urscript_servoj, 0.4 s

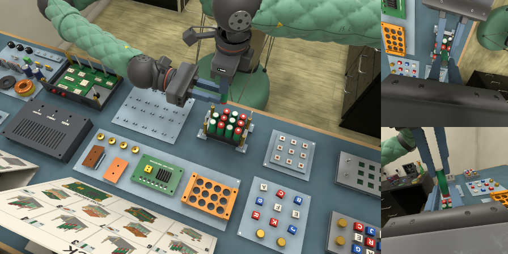R joints 78 38 -79 109 -25 21 -72, 721 121 155, -1 100 0, 100 1 1, 23. L joints 106 41 -87 107 105 -99 157, 720 136 197, 1 0 -100, -100 0 -1, 17. Torso joints 457. Base. Camera 1134 222 698, -47 -21 -86, -38 93 -1
servoj([1.3622, 0.6555, -1.3814, 1.9081, -0.4406, 0.3705, -1.2644]) # right
rq_move(202) # right
servoj([1.8548, 0.7240, -1.5210, 1.8674, 1.8309, -1.7290, 2.7442]) # left
rq_move(216) # left
set_torso([0.457])
set_base([0.000, 0.000, 0.0000])

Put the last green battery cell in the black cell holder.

servoj([1.4674, 0.7160, -1.4749, 1.9259, -0.4642, 0.4083, -1.1980]) # right
servoj([1.8553, 0.7239, -1.5205, 1.8693, 1.8316, -1.7292, 2.7461]) # left
rq_move(255) # left
set_base([0.000, 0.000, 0.0002])
